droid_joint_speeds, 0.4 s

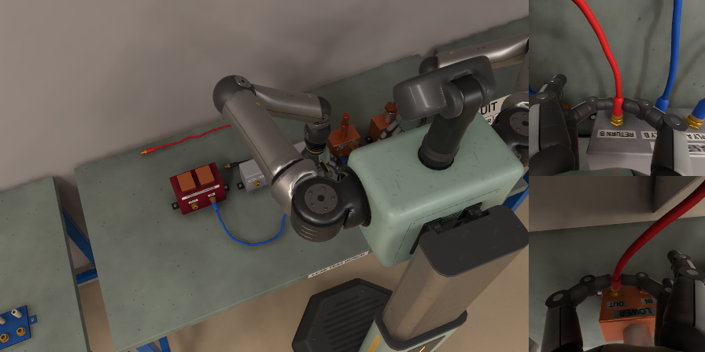R joints 93 54 -120 118 -60 -12 59, 425 -261 48, 3 6 -100, -2 100 6, 8, tips 0 -15 128, 23 78 145, 0 10 130, -23 78 145. L joints 96 14 -126 110 -55 -8 91, 426 68 34, 3 0 -100, 0 100 0, 7, tips 0 15 128, 23 -78 145, 0 -10 130, -23 -89 140. Torso joints 836. Base. Camera -351 479 1372, 52 -16 -84, -36 -93 -4

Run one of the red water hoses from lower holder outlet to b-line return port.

[-0.03, -0.01, 0.00, -0.02, 0.02, -0.02, -0.01, 1.00, 0.000, 0.000, 0.000, 0.000, 0.000, 0.000, 0.000, 0.000, 0.000, 0.000, 0.000, 0.000, 0.00, 0.00, 0.00, 0.00, 0.00, 0.00, 0.00, 1.00, 0.000, 0.000, 0.000, 0.000, 0.000, 0.000, 0.000, 0.000, 0.000, 0.000, 0.000, 0.000, 0.000, 0.000, 0.000, 0.000]
